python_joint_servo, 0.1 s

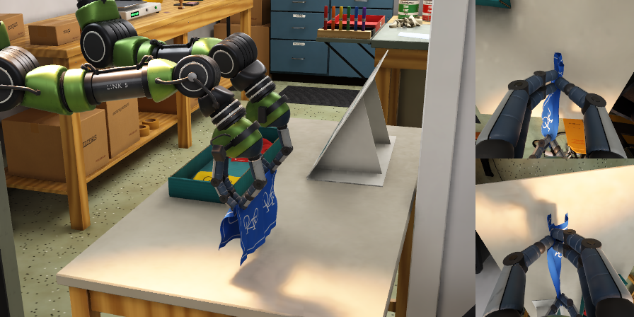R joints -14 18 80 -10 -59 -164, 635 -101 150, 0 0 -100, -100 0 0, 0, tips 0 -10 145, 12 4 146, -12 2 147. L joints -16 18 79 -12 -59 -162, 633 85 152, 0 0 -100, 100 0 0, 0, tips 0 9 145, 12 -4 146, -12 -3 147. Torso joints 770. Base. Camera 1007 -1136 621, -32 89 -34, 94 33 -1
right.servo_j([-0.243, 0.311, 1.393, -0.179, -1.023, -2.858])
right.gripper.move(0.000)
right.move_thumb(0.000, -0.010, 0.145)
right.move_index(0.012, 0.004, 0.146)
right.move_middle(-0.012, 0.002, 0.147)
left.servo_j([-0.276, 0.319, 1.386, -0.206, -1.034, -2.823])
left.gripper.move(0.000)
left.move_thumb(0.000, 0.009, 0.145)
left.move_index(0.012, -0.004, 0.146)
left.move_middle(-0.012, -0.003, 0.147)
torso.move(0.770)
base.move(0.000, 0.000, 0.000)

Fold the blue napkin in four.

right.servo_j([-0.255, 0.272, 1.407, -0.200, -0.993, -2.839])
right.move_thumb(0.000, -0.003, 0.143)
right.move_index(0.012, -0.001, 0.144)
right.move_middle(-0.012, -0.003, 0.144)
left.servo_j([-0.286, 0.278, 1.401, -0.220, -1.003, -2.804])
left.move_thumb(0.000, 0.003, 0.143)
left.move_index(0.012, 0.001, 0.144)
left.move_middle(-0.012, 0.003, 0.144)
